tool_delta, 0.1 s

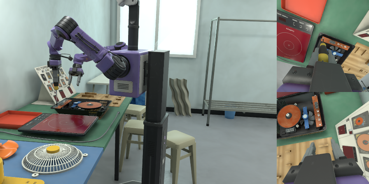R -468 369 1843, -7 82 -57, -99 0 11, 54. L -494 284 1529, 0 100 0, -8 0 100, 29. Base. Camera 510, 1 22 98, 100 -4 0

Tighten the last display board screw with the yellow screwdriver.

R500500500 L499500501500501455471 B500500500
